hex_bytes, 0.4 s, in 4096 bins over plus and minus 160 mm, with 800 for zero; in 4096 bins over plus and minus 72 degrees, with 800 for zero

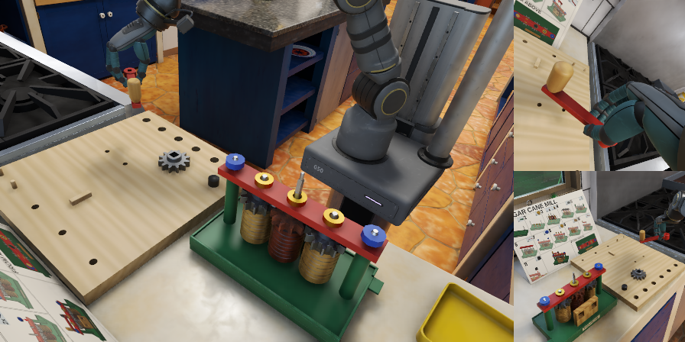R -213 301 646, 0 100 0, -94 0 -35, 11, tips 14 26 104, 19 49 105, 4 50 105. Base. Camera 471, 7 61 79, 99 -11 0

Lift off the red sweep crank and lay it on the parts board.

6D68BBAE57FE803825FFF800800800800800800800800800800800800
